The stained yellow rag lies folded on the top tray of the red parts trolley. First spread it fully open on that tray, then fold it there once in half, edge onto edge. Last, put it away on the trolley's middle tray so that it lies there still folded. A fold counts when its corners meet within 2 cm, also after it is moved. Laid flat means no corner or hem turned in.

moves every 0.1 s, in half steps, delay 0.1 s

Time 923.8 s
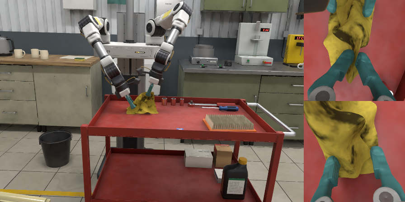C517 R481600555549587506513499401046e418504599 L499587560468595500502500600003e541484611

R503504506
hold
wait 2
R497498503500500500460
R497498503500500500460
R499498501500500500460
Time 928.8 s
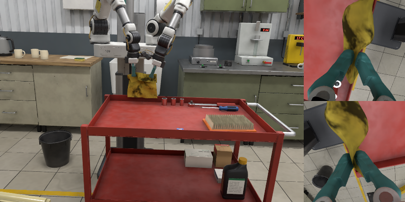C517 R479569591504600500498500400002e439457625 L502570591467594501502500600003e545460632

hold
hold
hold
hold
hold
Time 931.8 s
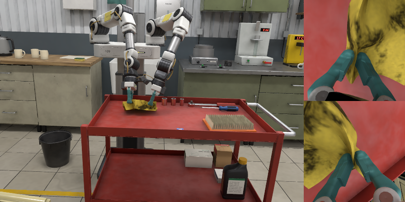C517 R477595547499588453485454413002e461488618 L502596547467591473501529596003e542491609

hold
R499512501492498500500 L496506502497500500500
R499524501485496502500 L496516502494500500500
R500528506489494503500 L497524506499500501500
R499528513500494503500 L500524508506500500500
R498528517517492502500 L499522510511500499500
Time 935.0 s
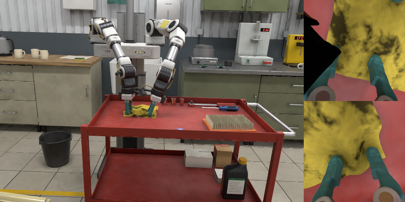C517 R476607547503600499478500402046e441510603 L502606545468595499497500600048e535507604

R492500490500508500500 L499498489
R494500495 L498498490
R496500499500502500500 L498498496
hold
hold
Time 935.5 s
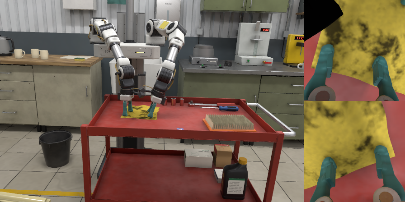C517 R475607544503600499472500404057e441513604 L502606542468595499496500600058e534509603

hold
R494500503 L501498501
R492496503500500500514 L503494503500500500514
R490472505 L504468504
R492444509500496497500 L506440508500502494500
R484426523498488493500 L521426522499506486500
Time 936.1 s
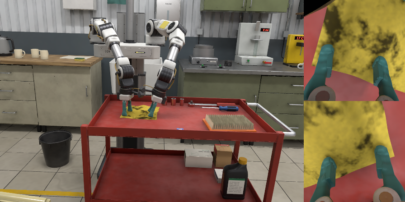C517 R474606545503600499472500404058e440510603 L503605542467595499496500600064e535507604

R474426541498478487500 L536430538500512476500
R466432553499474486500 L543438547500514470500
R467440554499472486500 L542446546500514470500
R479462538498480490500 L528466531500510479500
L512486514
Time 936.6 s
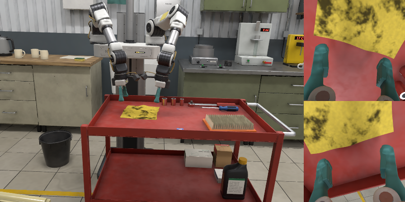C517 R468589553512599499489500401071e429485603 L511589550486599500505501600072e536485607

R499496504
hold
L499498501
R506512503500500500474 L489518503500502500474
R521538503 L475556504
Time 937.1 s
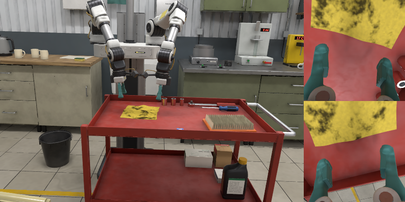C517 R468587555514599499493500400071e427482604 L513587552490599501507500600072e535483608

R531558501501502501500 L469584504500502500500
R530562500 L478588504
R521558500 L486564504
R514552502 L494530503
R506538503
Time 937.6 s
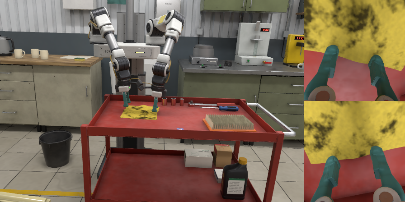C517 R474600555513599500492501400045e433494602 L508604552490599502508499600046e531495603

R502518504
R499504501
hold
hold
L499500501
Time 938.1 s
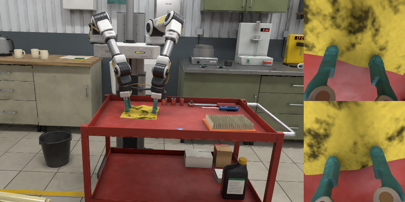C517 R475605555513599499492501400045e435499602 L508605552490599501508500600046e531496603

R499504504 L497506503
R499510504 L497510503
R499512501 L499510501
R499508501 L500508503
R499508501
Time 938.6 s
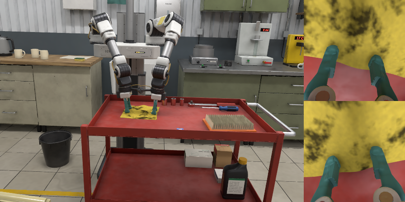C517 R475606555514599499492500400045e435500601 L508607552490599501508500600046e530497602

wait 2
R499506501
hold
L500506503
R499504501 L500504503
R499504501500500500490 L500504503500502500490
R497504500500500500490 L499504501500500500490
R499502499500500500490 L499504499500500500490
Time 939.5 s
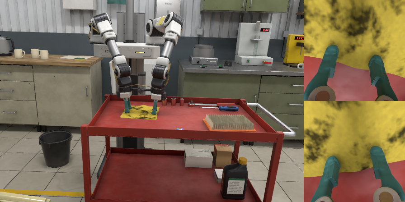C517 R475606555514599499492500400045e435500601 L508607552490599501508500600046e530497602

R497504497500500500490 L499502499
R499504499500500500490 L499504499500500500490
R497504497500500500490 L499504499499500501490
R498504496500500500490 L499502499500500500490
R499502499500500500490 L499502499500500500490
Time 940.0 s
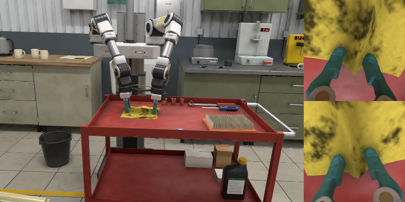C517 R475606554513599499492500400025e435501601 L508607551490599501508500600026e530498602

R499502501500500500490 L499502499500500500492
R497502503500500500492 L499502501500500500492
R497502503500500500493
R499500501499500499495 L499500504500500500495
hold
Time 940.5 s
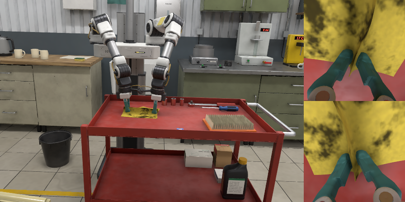C517 R475607554513599499492500400005e435501601 L508607551490599501508500600006e530498602

hold
hold
R497468494500498500500 L496468496
R494438486500496500500 L492438490500498500500
R490420475500494500500 L491420481499496499500
R490422467497494500500 L490420475497494500500
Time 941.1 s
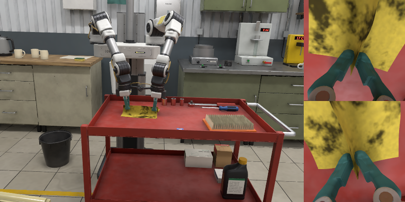C517 R474602552514599499493500400002e434497601 L507602550490599501508500600003e530494603

R491426454492492500500 L491426462496492502500
R490434448489492501500 L491434457496492502500
R494458462492494500500 L493458469497494500500
hold
L497496500
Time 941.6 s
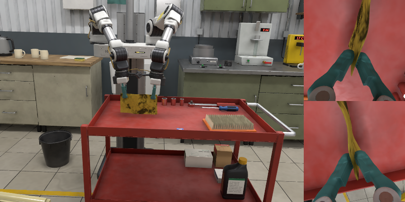C517 R472585542514599494499494400002e431491602 L505585541489599497502503600003e529487604

R497498503
hold
hold
hold
hold
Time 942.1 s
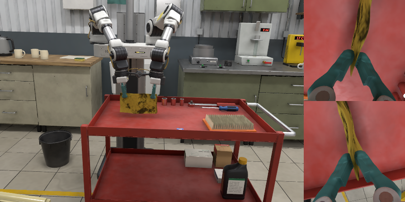C517 R472585541514599494499494400002e431491602 L505585541489599497502503600003e528487604

hold
hold
hold
hold
hold
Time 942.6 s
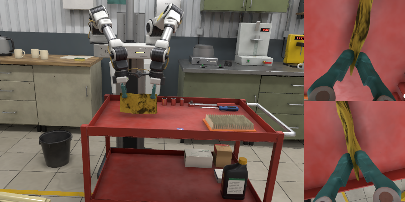C517 R472585541514599494499494400002e431491602 L505585541489599497502503600003e528487604

hold
hold
hold
hold
hold
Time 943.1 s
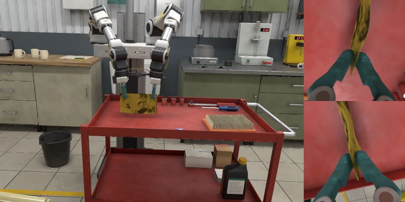C517 R472585541514599494499494400002e431491602 L505585541489599497502503600003e528487604

hold
hold
hold
R500514530496500499500 L500516530493500499500
R500530559493500499500 L501532558487500499500
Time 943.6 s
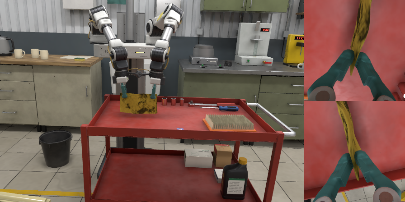C517 R472585541514599494499494400002e431491602 L505585541489599497502503600003e528487604

R500534581496500499500 L501536579
R499532585503500500500 L501532585500500500500
R500538581511500499500 L500536581511500499500
R499544572516500501500 L499542572516500501500
R499544561511500499500 L499546561513500501500
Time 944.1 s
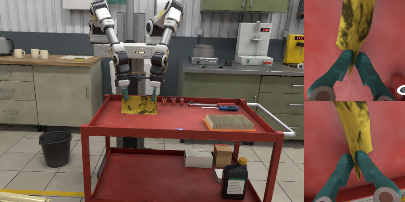C517 R472594558514599493499494400002e432485604 L506594558490599494502506600003e530481607

R500544551506500500500 L500544551
R499542545503500500500 L499542545
R499538540 L499538540
R498524526 L498524526
hold
